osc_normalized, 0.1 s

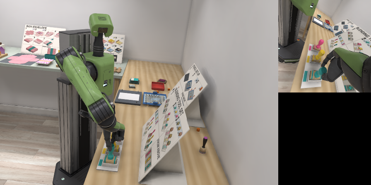R 494 -388 99, 1 -4 -100, -9 99 -4, 10, tips 7 29 125, 23 63 125, 7 44 72, -10 41 64. Base. Camera 990 -1017 675, -49 78 -39, 82 56 10

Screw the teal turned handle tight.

[0.000, 0.000, 0.000, 0.000, 0.000, 0.000, 1.00, -0.013, -0.039, 0.007, -0.006, 0.041, 0.012, 0.000, 0.000, 0.000, 0.000, 0.000, 0.000, 0.000, 0.000, 0.000]
